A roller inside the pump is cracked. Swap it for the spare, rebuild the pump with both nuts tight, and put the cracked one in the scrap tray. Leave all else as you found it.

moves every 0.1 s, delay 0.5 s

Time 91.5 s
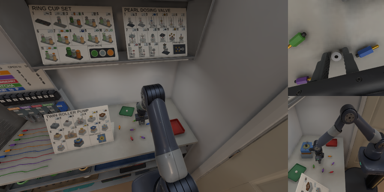C539 R492693388500600500598500520029e508568336

R514473520500550500500
R514475520500550499500
R514476521500549499500
R515479522501549500500
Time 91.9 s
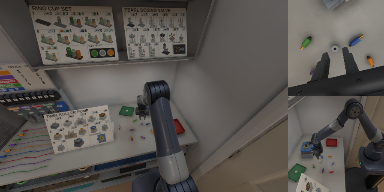C539 R495676393500600500599500483029e512561331

R516482523501550500500
R517484524500550500500
R517488525500549499500
R518492527500549499500
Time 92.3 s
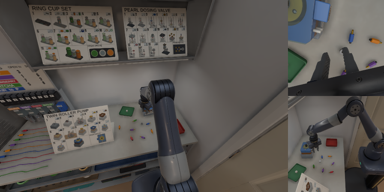C539 R501665402500600500560500420029e516561332

R519496528501549500500
R520498529501549500500
R520499529500549499500
R517502525500543499500
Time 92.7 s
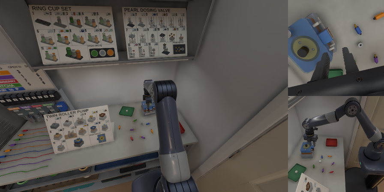C539 R508657413500600500488500401029e520565336

R512509518501531500500
R507512510501517500500
R504507504501507500500
R501501500
